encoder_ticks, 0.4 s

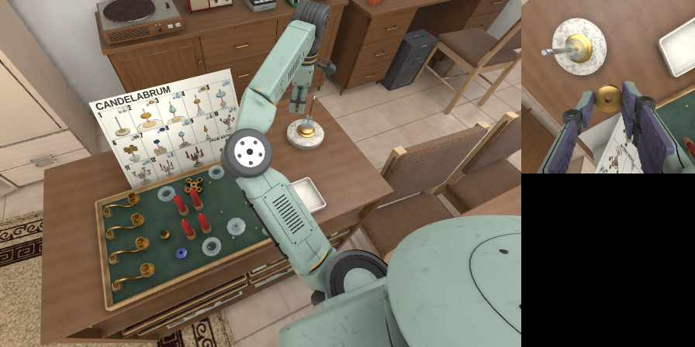R joints -30 118 80 73 64 107 68, 758 -113 222, -1 0 -100, -89 46 1, 34. Torso joints 616. Base. Camera 211 206 763, 52 -19 -83, -32 -95 2
1710,3392,2955,2880,2782,3267,2817,34,616,0,0,2048

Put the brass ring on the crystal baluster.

1916,3400,3021,2649,2828,3302,2859,29,616,0,0,2048
